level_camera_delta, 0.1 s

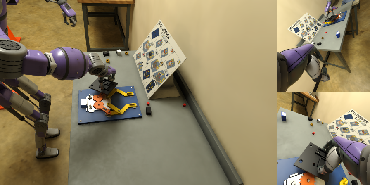R -105 654 713, -1 100 1, 46 0 89, 61, tips 14 11 124, 24 86 126, 6 87 125, -10 43 56. L -415 617 1230, -1 100 -1, -84 0 54, 17, tips 17 -25 107, 17 -69 108, 6 -44 74, -10 -40 66. Base. Camera 1575, 7 70 71, 100 -10 0

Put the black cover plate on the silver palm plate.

R499496475500469501485t502521497i499488499m500492499r500500500 L500501500500500500501t500500500i500500500m500500500r500500499 B500500500
